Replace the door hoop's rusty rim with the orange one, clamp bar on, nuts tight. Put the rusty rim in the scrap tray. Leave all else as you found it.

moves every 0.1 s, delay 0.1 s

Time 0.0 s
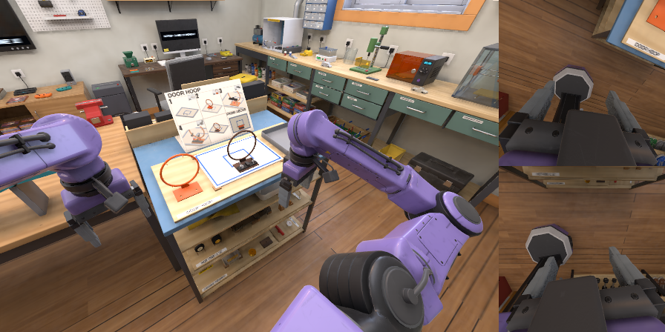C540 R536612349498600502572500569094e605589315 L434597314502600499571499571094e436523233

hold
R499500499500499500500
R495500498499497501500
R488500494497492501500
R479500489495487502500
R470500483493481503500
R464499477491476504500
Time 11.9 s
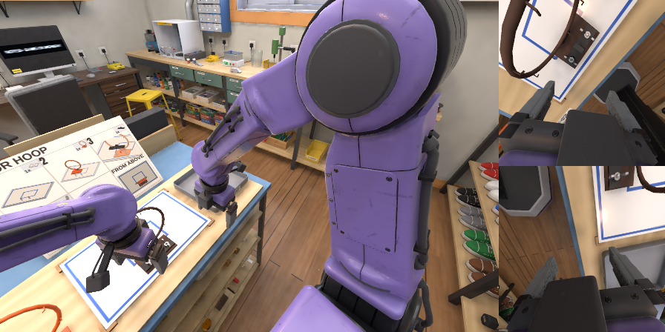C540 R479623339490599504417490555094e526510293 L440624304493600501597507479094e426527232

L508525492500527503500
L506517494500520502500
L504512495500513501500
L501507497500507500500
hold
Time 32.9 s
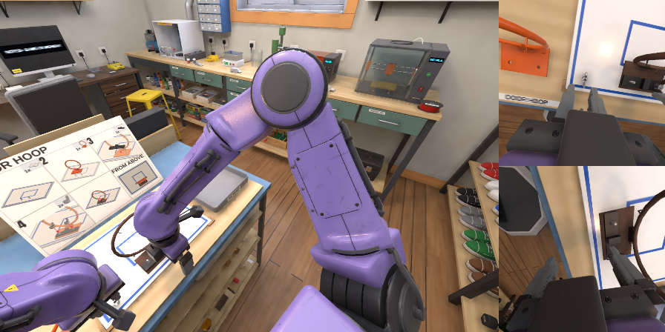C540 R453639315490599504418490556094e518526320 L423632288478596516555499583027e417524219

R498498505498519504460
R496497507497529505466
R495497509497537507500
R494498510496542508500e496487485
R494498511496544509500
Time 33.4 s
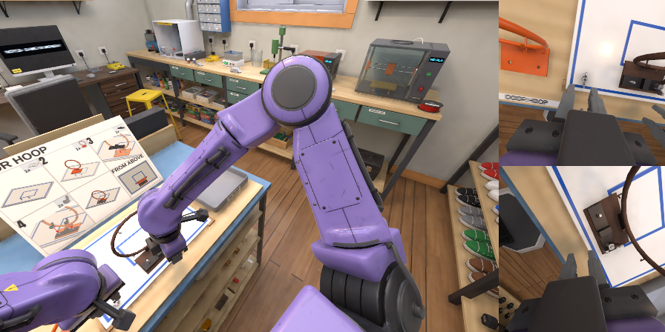C540 R451638317486599505441488579024e521527323 L423632288478596516555499583027e417524219

R494498511495544509500
R494498510495544508500
R494497510495544508500
R494497510496544508500
R495497510496543508500
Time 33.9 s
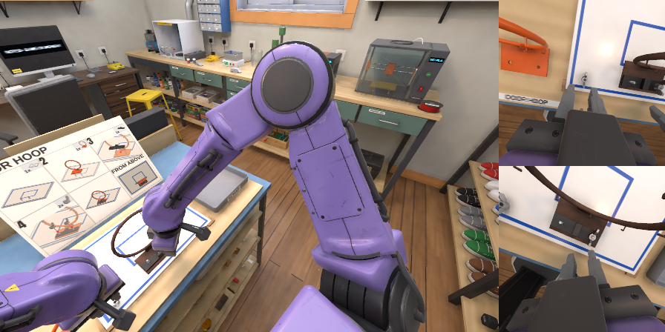C540 R448637322478597510506491599024e517522314 L423633288478596516555499583027e417524219

R493498510497539508500
R490501511497533507500
R487504511498524505500
R486506509498514503500
R488505507
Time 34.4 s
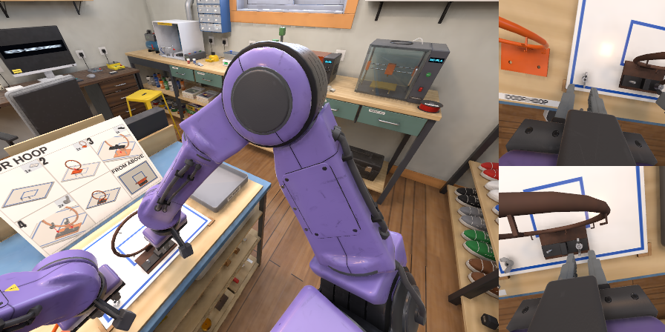C540 R444637327476595519559499581024e509520303 L423633288478596516555499583027e417524219

R492503504
hold
hold
hold
R500504500
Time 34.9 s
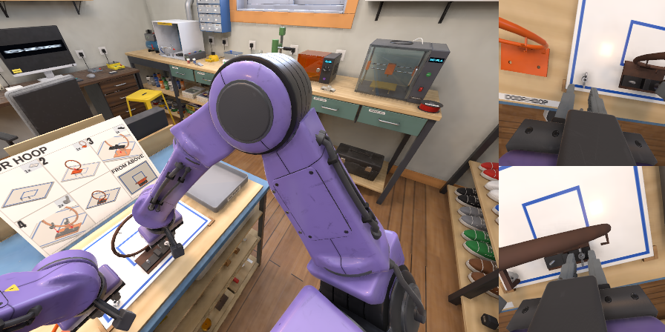C540 R440639328476595519563501578024e507522303 L423633288478596516555499583027e417524219

R500508501
R500509500
hold
hold
hold
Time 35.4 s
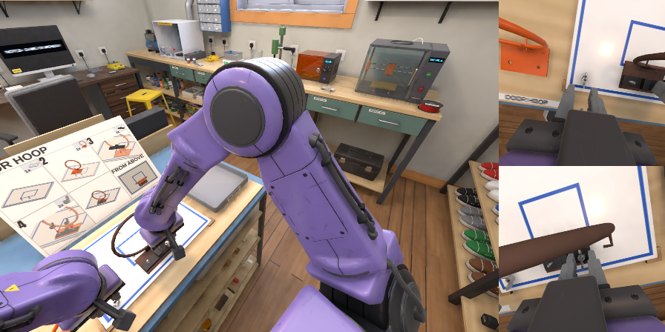C540 R440641328476595519563501578024e505523303 L423633288478596516555499583027e417524219

R500500500501501500476
hold
R500500500500500500500
hold
R501500501500499500500
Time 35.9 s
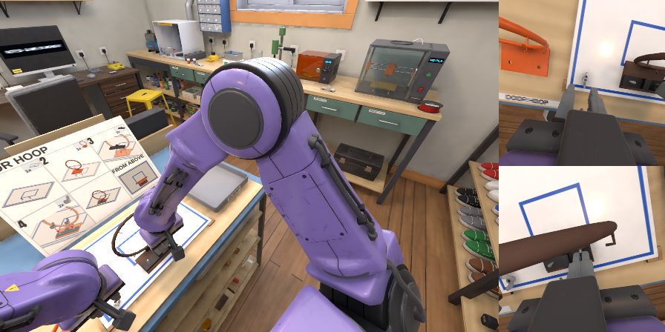C540 R440641328476595519563500577003e505523303 L423633288478596516555499583027e417524219

R500499501500493500500
R500499501500486500500
R500499500500481500500e515503524
R501499500501479500500
R500499500501479500500
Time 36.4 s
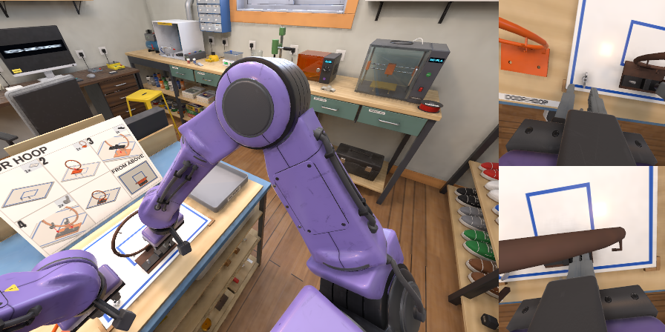C540 R440641328472595515549501587003e508524308 L423633288478596516555499583027e417524219

R500499500500479500500
R500500501500479500500
R500500501500480500500
R500499501500486500500
R500498500
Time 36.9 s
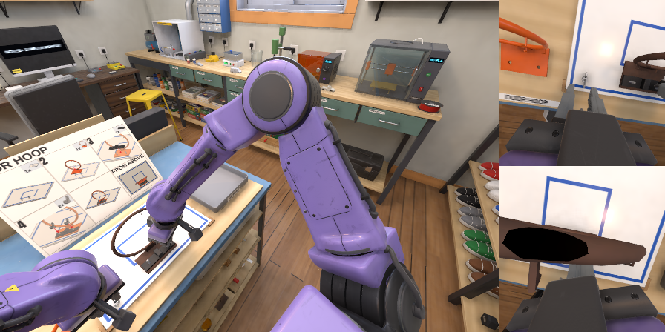C540 R440641328469595506519500598003e515527319 L423633287478596516555499583027e417524219

R500497500
hold
R500499500
hold
hold
R500493501
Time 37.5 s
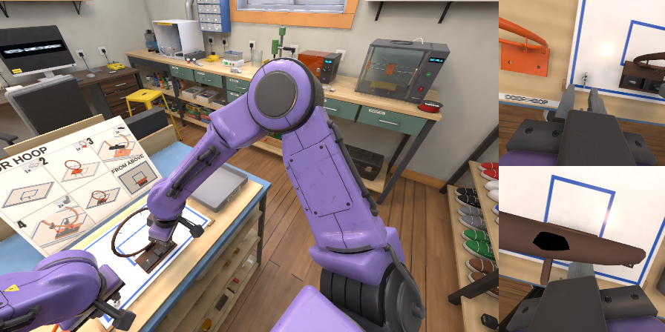C540 R440640328469595505516500599003e516528321 L423633288478596516555499583027e417524219

R501486502500501500500
R508487510500506500500e513494500
R517493519500512500500e513493499 L501500501
R527501530500519500500e513492497 L503500509
R533504538500524500500 L507501520
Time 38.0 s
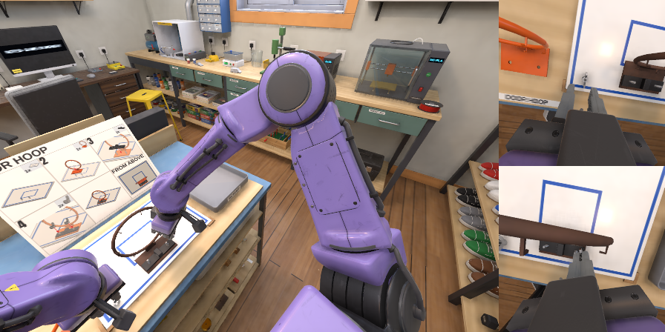C540 R444637332469595507525501597003e520526321 L423633288478596516555499583027e417524219

R534504539500524500500 L513502535
R530505535500521500500 L519503548e514516537
R522510525500516500500 L524503556e516521542
R514516516500510499500 L526503557e518524541
R507517507501505499500 L523506550501500500500e518525537
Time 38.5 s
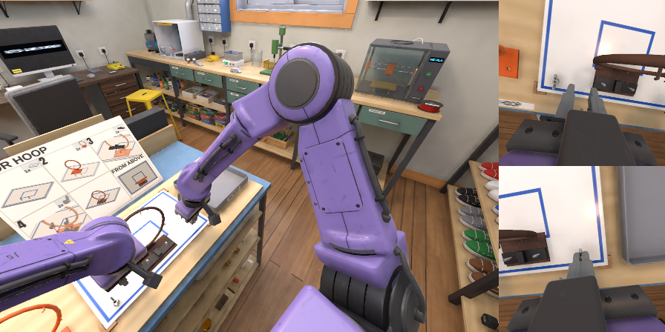C540 R456640347473595516554501584003e524523320 L430634306478596515555500583027e421530232

R502514503 L518509542e516524531
R500508500 L513510530e511520523
L509508520
L505505511
hold
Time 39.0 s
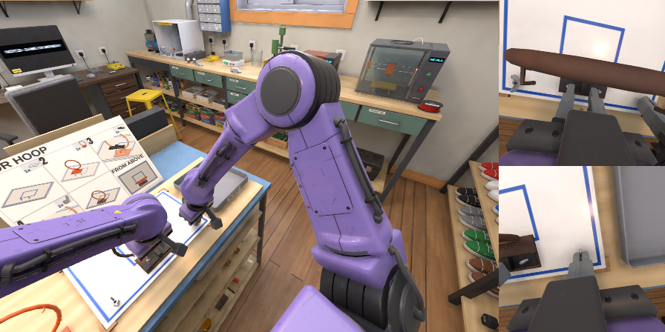C540 R457644348474595518556500583003e519525319 L437637321478596515555499583027e427539245

R500500500
hold
hold
R500499500500500500521 L499505500
R500498500 L499511500
R500491500499499500500 L499514500
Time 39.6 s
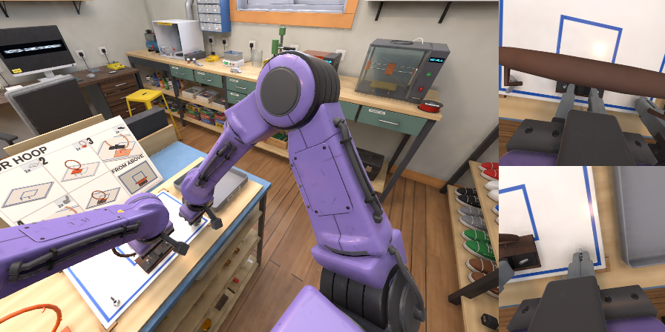C540 R457644348474595518556500583018e519525320 L437638322478596516555499583027e428540246

R500483500499497499512 L499512500
R502475501499489495500 L499508500
R505470501498480491500 L499504500500500500473
R505464501497470487500
R505458501496463485500
